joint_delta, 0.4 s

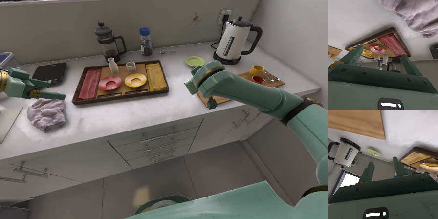R joints 64 44 -58 131 67 -133 87, 536 -232 136, 76 -24 -60, -12 86 -50, 53. L joints 103 68 -96 92 126 -59 -15, 593 334 131, 44 -47 -77, 73 68 0, 109. Torso joints 273. Base. Head -12 52. Camera 167 -16 451, 60 -13 -79, -21 -98 0

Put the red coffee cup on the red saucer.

R453617581549604478643507 L500500500501499500501500 B500500500 E500500
